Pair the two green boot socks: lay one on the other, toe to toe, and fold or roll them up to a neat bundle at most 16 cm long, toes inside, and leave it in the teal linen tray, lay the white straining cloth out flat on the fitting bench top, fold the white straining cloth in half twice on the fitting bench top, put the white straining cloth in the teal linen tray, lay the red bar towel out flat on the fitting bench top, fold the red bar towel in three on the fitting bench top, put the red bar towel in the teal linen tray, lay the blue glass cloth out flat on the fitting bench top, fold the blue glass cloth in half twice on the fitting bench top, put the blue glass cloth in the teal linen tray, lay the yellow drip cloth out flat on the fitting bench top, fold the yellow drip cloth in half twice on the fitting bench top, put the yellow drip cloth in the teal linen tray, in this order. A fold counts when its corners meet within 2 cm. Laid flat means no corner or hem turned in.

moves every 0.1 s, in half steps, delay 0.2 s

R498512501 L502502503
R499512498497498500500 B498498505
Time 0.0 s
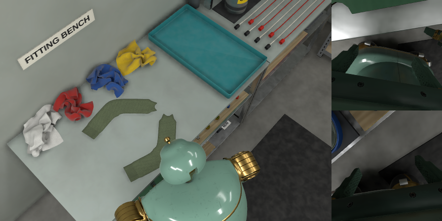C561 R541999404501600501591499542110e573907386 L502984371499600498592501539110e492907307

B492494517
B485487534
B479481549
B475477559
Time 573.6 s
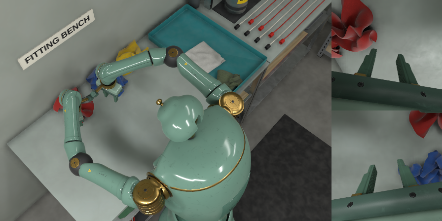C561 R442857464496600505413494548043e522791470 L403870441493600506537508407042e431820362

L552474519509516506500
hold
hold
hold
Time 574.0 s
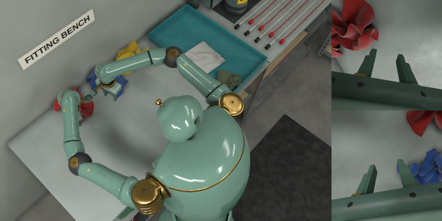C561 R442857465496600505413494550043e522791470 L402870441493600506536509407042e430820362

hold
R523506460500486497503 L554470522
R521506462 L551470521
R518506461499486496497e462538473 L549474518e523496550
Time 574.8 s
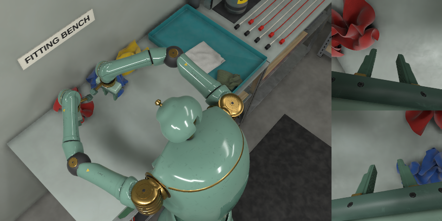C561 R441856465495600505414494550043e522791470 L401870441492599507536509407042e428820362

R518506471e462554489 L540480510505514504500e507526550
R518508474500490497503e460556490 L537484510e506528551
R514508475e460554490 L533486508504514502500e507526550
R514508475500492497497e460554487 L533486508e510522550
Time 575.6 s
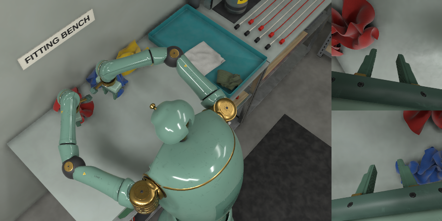C561 R441856466494600505414493551043e521796475 L401870440492599506536509407042e421828362

R516508478 L532488506
R514508479500492497503
R512510479
R514508479500492497497
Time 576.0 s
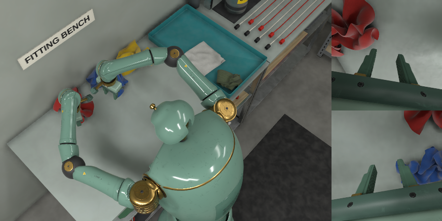C561 R442856466495600505414493551043e522796475 L401870441492599507536509407042e421828362

hold
hold
hold
hold
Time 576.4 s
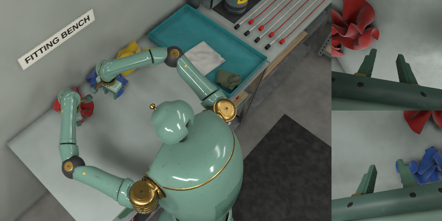C561 R441856467495600505414493551043e521796475 L401870441492599506536509407042e421828362

R504514479504490505497 L532480493502506503500
R488524481506488511500 L530476477501500502500
R474538479506484515497 L530470463502496499500
R466546481510482520500 L532466453502492499500
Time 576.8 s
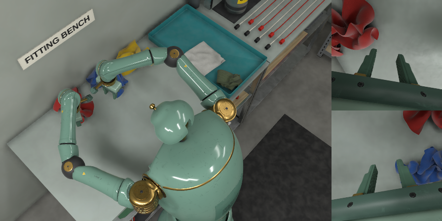C561 R441857467493600506414491550040e521797475 L401870440492600506537508407042e420828361

R458556484512480526497 L531464449499488498500
R452562486511480532500 L529466448498486497500
R450564490511480532497 L529472456498484497500
R450564490511482532500 L531476464498484497500
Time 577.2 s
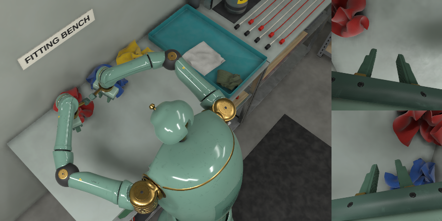C561 R431866467478597511413475542034e519804476 L402865429494600504549506413042e417824352

R454562489510484527497 L527482480499488498500
R462564489507486522500e461584472 L523488490499492498500e508516541
R469562486504490515497 L518496497499498498500
R476556481500494507500 L516496501500502500500
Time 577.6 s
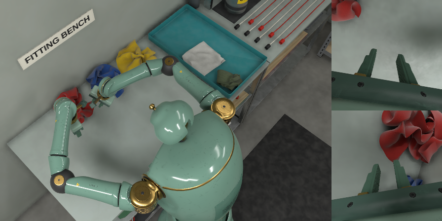C561 R419879468457589515416454530028e517816476 L404861421497600501562503422042e415820345

R487544472497496502497
R495530466
R504516465497494500497
hold
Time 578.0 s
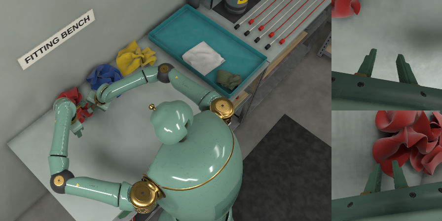C561 R411891469451586515419449528022e513824473 L405861421498600500565501424042e415820345

R509512456497492500497
hold
R511510449496490501497
R515504446494492499500 L515498504501506502500 B500500500
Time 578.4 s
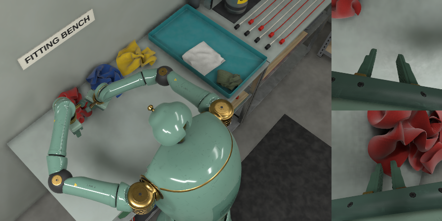C561 R409892472452586517419449529017e511825471 L403861421498600500564501423042e412820345

R514504449496492498497
hold
R514502449496492501497 L514494502
R515502454
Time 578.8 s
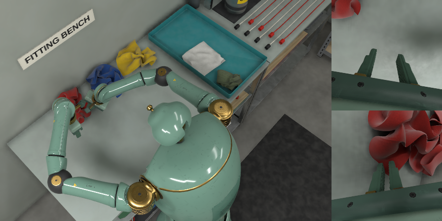C561 R408892471452586517419449529010e510825470 L403861421498600500563501423042e412820345

R514500455496492501497
hold
hold
hold
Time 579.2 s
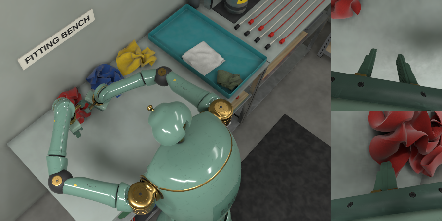C561 R408893470451586516419449528000e511825470 L403861421498600500564501423042e413820344

hold
hold
R520502453499492498500
R524506455
